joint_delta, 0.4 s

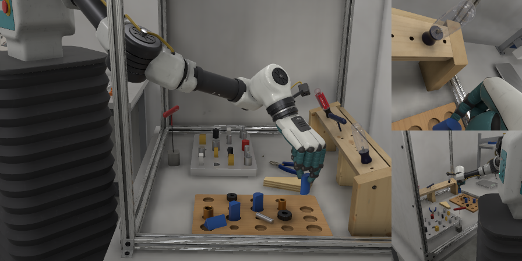R joints -13 61 74 25 -66 92, 282 -729 893, 0 -1 -100, -1 -100 1, 4, tips 15 33 124, 16 59 126, 6 45 65, -10 42 58, -21 42 52. Torso joints 439. Base. Camera -505 -1292 1315, 60 73 -32, 77 -64 -1

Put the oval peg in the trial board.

R396520683471471571496t502515495i503484494m500500498r500501499l500500499 B500500500
